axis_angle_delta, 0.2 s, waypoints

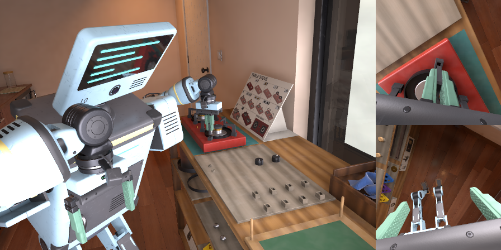R 352 -175 1110, 0 0 -100, 0 -100 0, 110. L 78 582 1011, 0 0 -100, -99 -14 0, 8. Base. Camera 818 -445 1479, -61 72 -33, 78 62 -8

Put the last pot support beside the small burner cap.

right position: 0.0 0.0 0.0
left position: 0.1 -0.1 -0.3; rotation: 0.82 -0.48 0.32 0.1; gripper: 0.0
base: 0.0 0.0 0.0
